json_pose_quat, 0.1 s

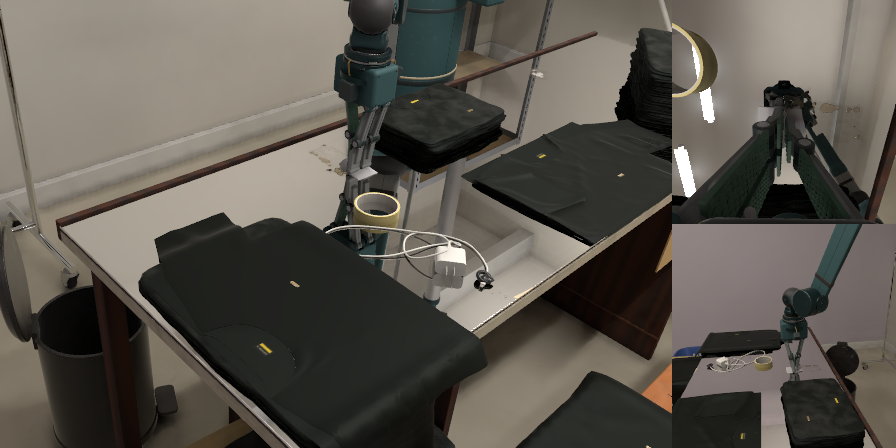R 665 443 774, 0 0 -100, 0 -100 0, 2. Camera 1619 1313 1471, -60 -58 -55, -72 69 7
{"arm": {"position": [0.665, 0.443, 0.774], "rotation": [0.001, 1.000, -0.001, 0.002], "gripper": 0.002}}

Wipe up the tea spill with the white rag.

{"arm": {"position": [0.658, 0.439, 0.772], "rotation": [0.001, 1.000, -0.001, -0.001], "gripper": 0.000}}
